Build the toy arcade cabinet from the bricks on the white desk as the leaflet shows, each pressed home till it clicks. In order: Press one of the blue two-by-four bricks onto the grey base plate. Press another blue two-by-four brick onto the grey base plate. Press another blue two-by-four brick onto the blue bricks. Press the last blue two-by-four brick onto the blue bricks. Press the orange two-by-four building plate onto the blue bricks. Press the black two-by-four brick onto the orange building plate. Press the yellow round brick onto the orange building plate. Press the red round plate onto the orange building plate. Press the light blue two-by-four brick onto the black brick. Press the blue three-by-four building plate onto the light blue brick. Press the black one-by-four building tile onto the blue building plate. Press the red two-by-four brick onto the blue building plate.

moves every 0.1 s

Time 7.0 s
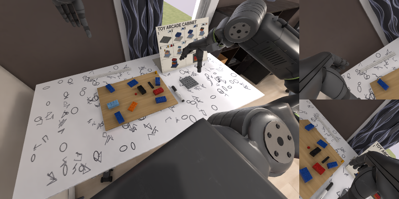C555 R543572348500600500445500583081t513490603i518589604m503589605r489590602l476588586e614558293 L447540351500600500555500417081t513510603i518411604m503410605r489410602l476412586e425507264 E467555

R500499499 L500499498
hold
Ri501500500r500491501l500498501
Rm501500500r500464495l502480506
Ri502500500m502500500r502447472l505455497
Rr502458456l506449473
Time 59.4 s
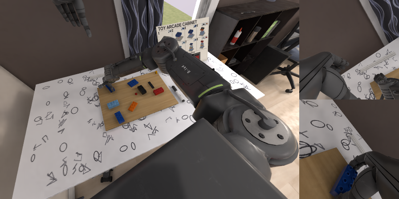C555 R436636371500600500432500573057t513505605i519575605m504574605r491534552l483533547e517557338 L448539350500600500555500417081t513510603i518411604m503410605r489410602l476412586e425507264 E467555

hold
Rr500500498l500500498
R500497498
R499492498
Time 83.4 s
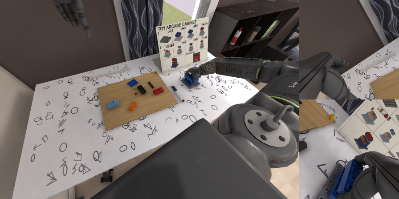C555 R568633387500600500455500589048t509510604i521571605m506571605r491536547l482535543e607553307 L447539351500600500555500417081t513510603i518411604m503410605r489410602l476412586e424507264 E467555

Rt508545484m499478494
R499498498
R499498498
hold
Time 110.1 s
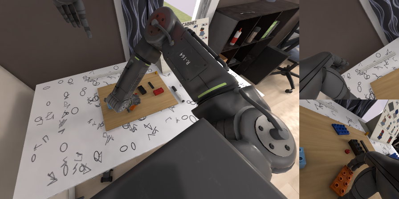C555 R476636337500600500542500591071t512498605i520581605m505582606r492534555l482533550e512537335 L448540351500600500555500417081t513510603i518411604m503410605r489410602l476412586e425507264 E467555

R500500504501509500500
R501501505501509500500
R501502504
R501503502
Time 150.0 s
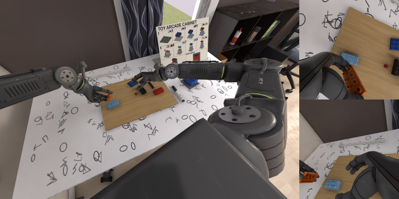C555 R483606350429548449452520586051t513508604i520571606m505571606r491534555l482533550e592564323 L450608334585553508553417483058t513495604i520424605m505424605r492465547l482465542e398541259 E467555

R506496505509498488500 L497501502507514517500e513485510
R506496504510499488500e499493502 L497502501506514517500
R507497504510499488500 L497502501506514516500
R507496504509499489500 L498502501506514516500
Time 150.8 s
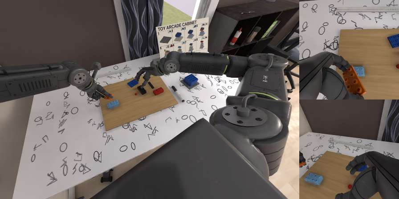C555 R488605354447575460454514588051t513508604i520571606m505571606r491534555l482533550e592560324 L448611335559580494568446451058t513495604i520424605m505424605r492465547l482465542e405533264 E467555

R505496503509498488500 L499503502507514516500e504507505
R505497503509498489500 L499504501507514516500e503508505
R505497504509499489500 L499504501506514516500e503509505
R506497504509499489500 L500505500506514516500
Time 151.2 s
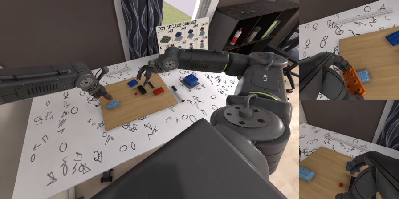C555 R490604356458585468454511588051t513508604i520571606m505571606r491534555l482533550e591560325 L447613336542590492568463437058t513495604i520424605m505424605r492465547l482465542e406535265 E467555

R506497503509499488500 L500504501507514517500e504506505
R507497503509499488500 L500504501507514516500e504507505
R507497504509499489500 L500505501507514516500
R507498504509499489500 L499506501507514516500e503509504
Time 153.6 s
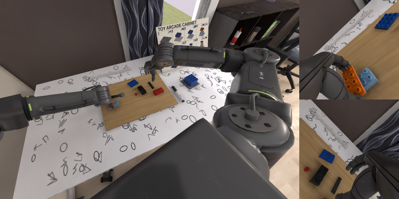C555 R501604364500600500452500588051t513508604i520571606m505571606r491534555l482533550e587559328 L446630338500600500548499412058t512495604i520424605m505424605r491464547l482465542e408553269 E467555

L500508500
L500505500
L500504499
hold
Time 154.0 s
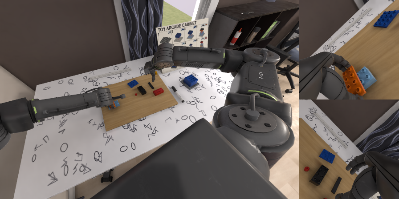C555 R501604364500600500452500588051t513508604i520571606m505571606r491534555l482533550e587559328 L446633339500600500548500412058t512495604i520424605m505424605r491464547l482465542e408556269 E467555

hold
hold
Lt502482499i499509500m500509499
Lt500494500i500503500m500503500
Lt500501500i500499500m500499500
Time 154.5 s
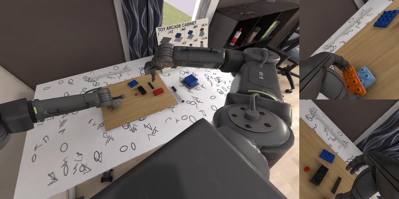C555 R501604364500600500452500588051t513508604i520571606m505571606r491534555l482533550e587559328 L445633339500600500548500412059t513496605i520424605m505424605r491464547l482465542e408556269 E467555

Lt500501500i500499500
Lt500501500i500498500m500498500
Lt500502500i500498500m500498500
Lt500506500i500494500m500495500r500501501l500500501
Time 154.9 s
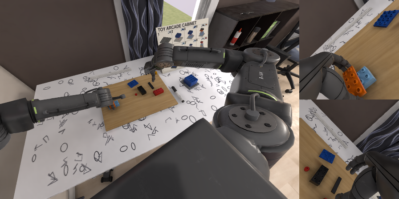C555 R501604364500600500452500588051t513508604i520571606m505571606r491534555l482533550e587559328 L445633339500600500548500412065t513499604i520421605m505421605r491464547l482465542e408556269 E467555

Lt500511499i500492500m500490500r501502503l500501503
Lt500508500i500495500m500493500r500501505l501503504
Li500498500m500497500r500501504l500501503
Ll500500502
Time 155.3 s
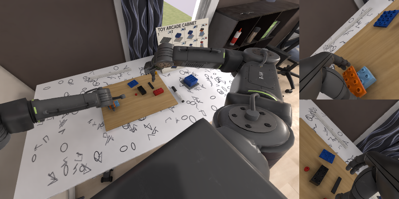C555 R501604364500600500452500588051t513508604i520571606m505571606r491534555l482533550e587559328 L445633339500600500548500412081t512508604i520414605m505413605r491466552l482467547e408556269 E467555

Lr500500502l500500501
Ll500500501
Lr500500502l500500501
Lr500500502l501500501
Ll501500501
Lr500500501l500500501
Rt500494500i500506500m500506500 L499497499l500500501
Rt500489500i500511500m500512500 L499492499l500500501
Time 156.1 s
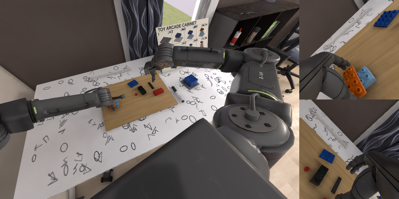C555 R501604364500600500452500588057t512504605i520575606m505574606r491534555l482533550e587559328 L445633339500600500548500412081t512508604i520414605m505413605r491466555l482467549e408556269 E467555

Rt500486499i500511500m500515499 L499484499
Ri500508499 L500475499l500500501
Rt500495500i500505500 L497467497
Rt500498500m500501500 L493459494e490474492
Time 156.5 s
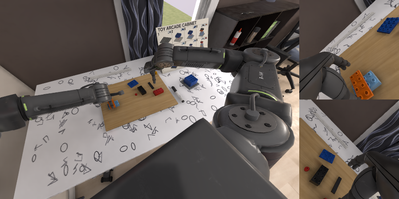C555 R501604364500600500452500588081t512492604i520586605m505587605r491534555l482533550e587559328 L445625338500600500548500412081t512508604i520414605m505413605r491466555l482467550e407552268 E467555

L483459485500499500500
L471463474500498500500
R497499498 L460470464500496500500e466477463
R493499496 L452476458500495500500
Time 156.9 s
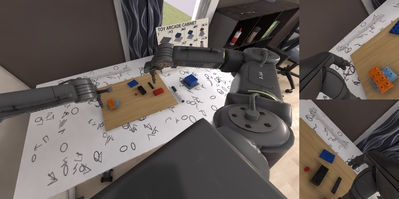C555 R501604364500600500452500588081t512492604i520586605m505587605r491534555l482533550e587559328 L435612330500600501550500414081t512508604i520414605m505413605r491466555l482467550e399543260 E467555

R486501494 L450479456499493500500
R478504490 L450481456499492500500e468486450
R469508486 L452483456499492500500
R462512482 L453483457499492500500
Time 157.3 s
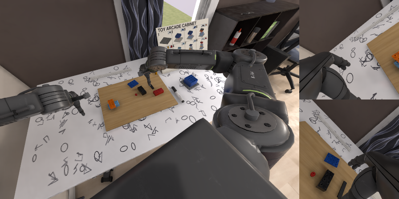C555 R493607361500600500452500588081t512492604i520586605m505587605r491534555l482533550e582561331 L419607316500600501557500418081t512508604i520414605m505413605r491466555l482467550e387539243 E467555

R456515479e458511520 L453484457499492500500e479492445
R452515477e452503521 L452483457499491500500
R450514477e448493521 L452483458499492500500
R448513477e443487520 L454482461499493500500
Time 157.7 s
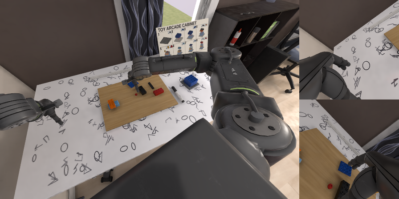C555 R478612354500600500452500588081t512492604i520586605m505587605r491534555l482533550e567563338 L404601302501600500565500424081t512508604i520414605m505413605r491466555l482467550e381536224 E467555

R448513477e440483517 L459483465500494500500
R449511478500501500500e438479513 L466486470
R451510478e437477508 L474488476500497501500
R453510477e437478503 L482491482499498501500
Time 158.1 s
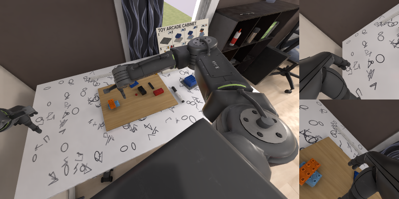C555 R460616347501600500453501588081t512492604i520586605m505587605r491534555l482533550e547557343 L393597293500600501568500427081t512508604i520414605m505413605r491466555l482467550e380537208 E467555

R456511478e441481499 L489495488
R461513480e446482496
R468516484e454486494
R477521488e464495493
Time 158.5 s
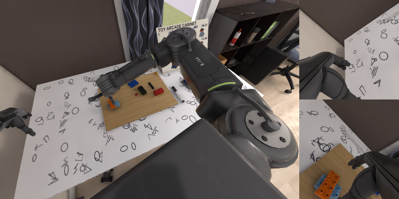C555 R448621340501600500453501588081t512492604i520586605m505587605r491534555l482533550e529551342 L391596291500600500569500427081t512508604i520414605m505413605r491466555l482467550e380537204 E467555

R486524493 L501498500
R494526496
R498524498
R500521499
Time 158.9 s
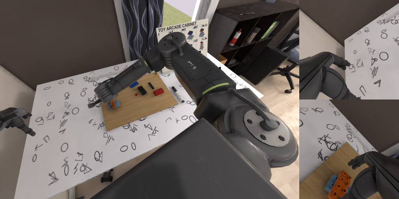C555 R445630339501600500453501588081t512492604i520586605m505587605r491534555l482533550e522554340 L391596291500600500569500427081t512508604i520414605m505413605r491466555l482467550e380537204 E467555

R501516499
R502512499e497506499
R501507499
R501503500
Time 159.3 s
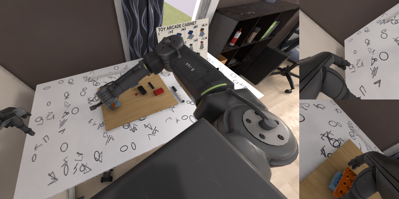C555 R445633339500600500453500588081t512492604i520586605m505587605r491534555l482533550e521556340 L391595291500600500569500427081t512508604i520414605m505413605r491466555l482467550e380537204 E467555

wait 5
R502500500 L502500500
hold
hold
hold
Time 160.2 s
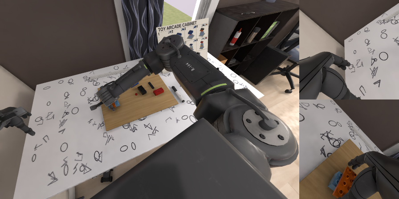C555 R445633339500600500453500588081t512492604i520586605m505587605r491534555l482533550e521556340 L391595291500600500569500427081t512508604i520414605m505413605r491466555l482467550e380537204 E467555

hold
Rt500507500i500495500m500494500
hold
Rt500506500i500495500m500495500
Rt500506500i500495500m500495500
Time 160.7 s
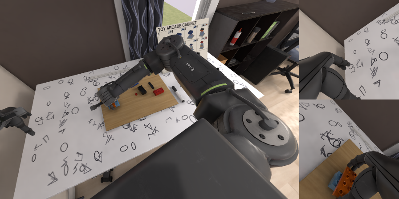C555 R445633339500600500453500588068t513500604i520580605m505580605r491534555l482533550e521556340 L391595291500600500569500427081t512508604i520414605m505413605r491466555l482467550e380537204 E467555

Rt500507500i500495500m500495500
Rt500506500i500495500m500495500
Rt500501500i500499500m500495500
Rt500508500i500497500m500497500
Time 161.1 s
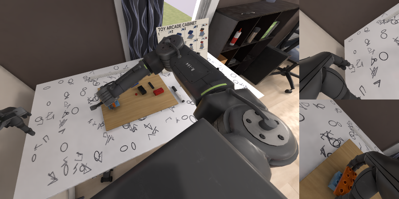C555 R445633339500600500453500588061t513503604i520577605m505576605r491534555l482533550e521556340 L391595291500600500569500427081t512508604i520414605m505413605r491466555l482467550e380537204 E467555

Rt501521499i499491500m500492499r500500498l501500499
Rt502532496i499486500m500487498l501500498
Rt502532495i499484500m500485498r500500497
Rt502533494i499483500m500484498l500500498
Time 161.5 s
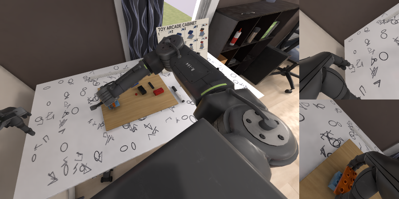C555 R445633339500600500453500588058t513506605i520576605m506576605r491534553l482533548e521556340 L391595291500600500569500427081t512508604i520414605m505413605r491466555l482467550e380537204 E467555

Rt502532494r500500498l500500498
Ri499483499m499483498r500500498
Rr500500498l500501498
hold
Rr500501498l500501498
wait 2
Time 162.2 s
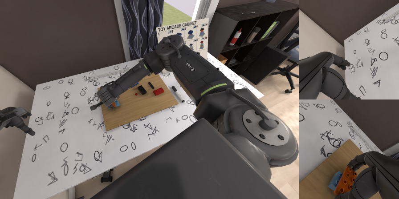C555 R445633339500600500453500588058t513506605i520576605m505576605r492534549l482535544e521556340 L391595291500600500569500427081t512508604i520414605m505413605r491466555l482467550e380537204 E467555

Rr500501498l500501499
hold
R502499500
R502495499
R503490499
R506484501
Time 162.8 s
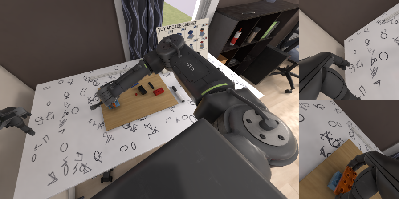C555 R445632339500600500453500588058t513506605i520576605m505576605r492535547l482535543e522555340 L391595291500600500569500427081t512508604i520414605m505413605r491466555l482467550e380537204 E467555

R511480503
R521481507
R532485510e532486507
R544491515
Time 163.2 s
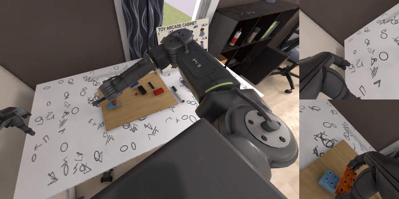C555 R451626341500600500453500588058t513506605i520576605m505576605r492535547l482535543e529551342 L391595291500600500569500427081t512508604i520414605m505413605r491466555l482467550e380537204 E467555

R552494519
R557497520500503500500e555495503
R559498520500507500500
R559499520500513500500e550496496 Le500498501
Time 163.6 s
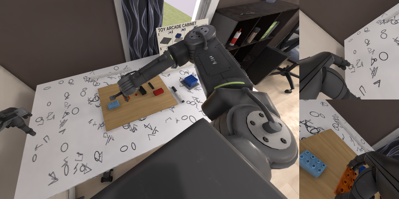C555 R468626348500600500455500589058t513506605i520576605m505576605r492535547l482535543e546550343 L391596291500600500569500427081t512508604i520414605m505413605r491466555l482467550e380537204 E467555

R558499520500518500500
R555499520500521499500
R552497520500523499500
R549498519500523499500e531500492
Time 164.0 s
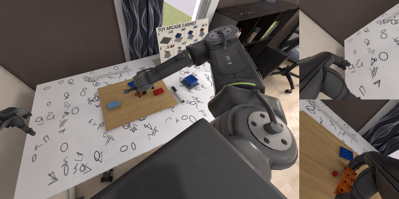C555 R487625355500600500476500597058t513506605i520576605m505576605r492535547l482535543e562549341 L391595291500600500569500427081t512508604i520414605m505413605r491466555l482467550e380536204 E467555

R546499518500523499500 Le500502501
R543499516500523499500e523499492
R541498514500523499500
R539497512500524500500
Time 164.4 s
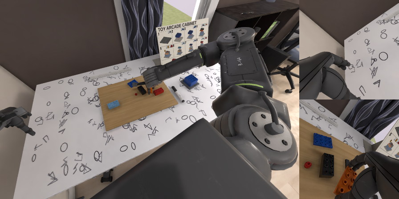C555 R502624360500600500502500600057t513506605i520576605m505576605r492535547l482535543e571549338 L391595291500600500569500427081t512508604i520414605m505413605r491466555l482467550e380536204 E467555

R539498512500524500500
R539499512500523500500e514496493 Le500500502
R540500513500523499500e511490494
R539500514500523499500e508486496
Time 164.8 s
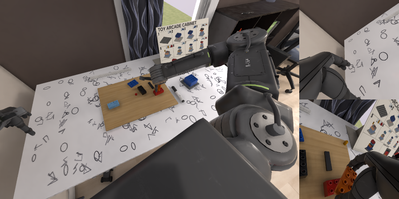C555 R514624365499600499528501596057t513506605i520576605m505576605r492535547l482535543e577548335 L391595291500600500569500427081t512508604i520414605m505413605r491466555l482467550e379536204 E467555

R540500513500523499500e506486496
R540499513500523499500e508486495
R541499514500523499500e509489494
R543498516500523500500e510492493
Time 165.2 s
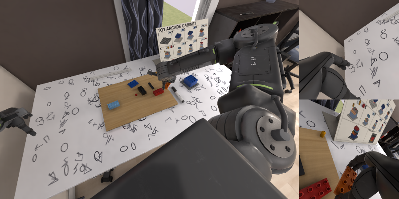C555 R528625370500600499553501585057t513506605i520576605m505576605r492535547l482535543e580544333 L391596291500600500569500427081t512508604i520414605m505413605r491466555l482467550e379537204 E467555

R545497517500523500500e512492492
R549497517500523499500e514494491
R552496517500522499500e516497489
R552497517500520499500
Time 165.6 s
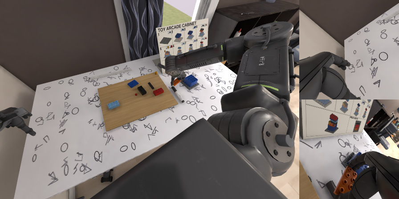C555 R543624376499600499573501568057t513506605i520576605m505576605r492535547l482535543e585542330 L391596291500600500569500427081t512508604i520414605m505413605r491466555l482467550e379537204 E467555

R550498517501517499500
R546499515501512499500
R542500514
R538500513 L500499499
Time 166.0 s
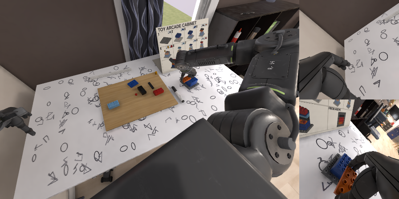C555 R559623381499600499583501556057t513506605i520576605m505576605r492535547l482535543e592545325 L391595291500600500569500427081t512508604i520414605m505413605r491466555l482467550e379537204 E467555

R535500512e517514486
R530501510
R526503507
R518506505
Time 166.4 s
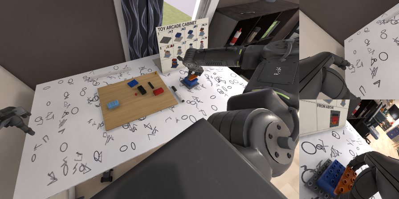C555 R570624385500600499583501555057t513506605i520576605m505576605r492535547l482535543e597548321 L391594291500600500569500427081t512508604i520414605m505413605r491466555l482467550e379536204 E467555

R512509504
R507509502500500500500e499504501 Le499500501
R503507501
R502504499
